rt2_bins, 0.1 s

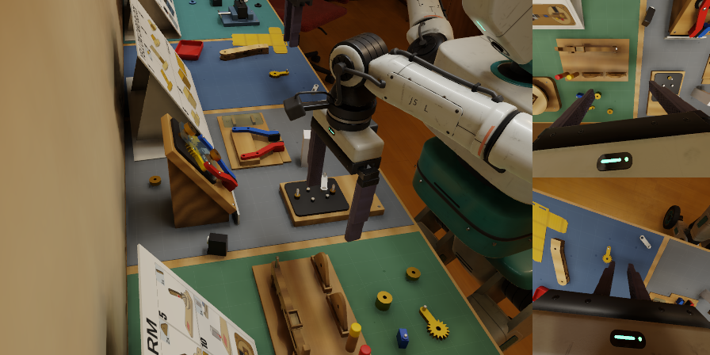R 201 -654 136, 0 0 -100, -1 100 0, 30. L 438 40 168, 0 0 -100, 0 -100 0, 128. Base. Camera 780 531 700, -31 -71 -64, -93 37 5

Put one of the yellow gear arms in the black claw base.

0 126 118 114 129 127 125 196 128 128 128 128 128 128 0 128 128 128
